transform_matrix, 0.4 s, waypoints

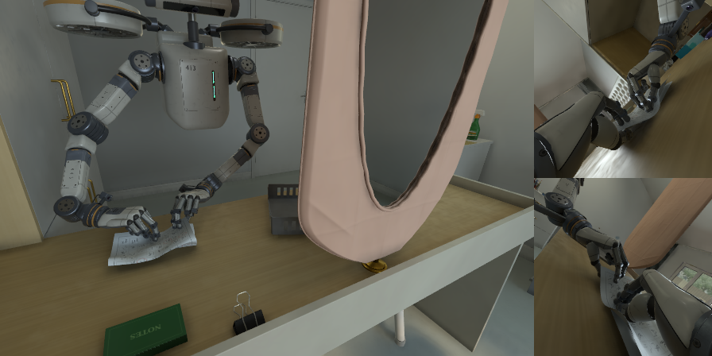R 399 -234 16, 27 54 -80, 36 71 61, 0, tips 15 43 124, 24 49 125, 6 49 125, -10 43 56, -22 42 51. L 395 -159 29, 65 -40 -65, -43 51 -74, 12, tips 15 -33 125, 23 -60 125, 7 -61 125, -10 -41 66, -22 -40 59. Camera 1089 -229 438, -83 43 -36, 45 89 2
right matrix: -0.894 0.358 0.270 0.399 0.448 0.710 0.543 -0.234 0.002 0.606 -0.795 0.016; gripper: 0.000; thumb: 0.015 0.043 0.124; index: 0.024 0.049 0.125; middle: 0.006 0.049 0.125; ring: -0.010 0.043 0.056; little: -0.022 0.042 0.051
left matrix: -0.629 -0.433 0.646 0.395 -0.761 0.514 -0.397 -0.159 -0.160 -0.741 -0.653 0.029; gripper: 0.012; thumb: 0.015 -0.033 0.125; index: 0.023 -0.060 0.125; middle: 0.007 -0.061 0.125; ring: -0.010 -0.041 0.066; little: -0.022 -0.040 0.059

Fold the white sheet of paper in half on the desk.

right matrix: -0.894 0.358 0.270 0.399 0.449 0.710 0.543 -0.233 0.003 0.606 -0.795 0.016; thumb: 0.016 0.053 0.120; index: 0.022 0.043 0.123; middle: 0.005 0.044 0.123; ring: -0.011 0.043 0.056; little: -0.022 0.041 0.051
left matrix: -0.629 -0.432 0.646 0.396 -0.761 0.514 -0.397 -0.146 -0.160 -0.741 -0.652 0.029; gripper: 0.013; thumb: 0.015 -0.033 0.124; middle: 0.007 -0.060 0.125; ring: -0.010 -0.041 0.065; little: -0.021 -0.040 0.059
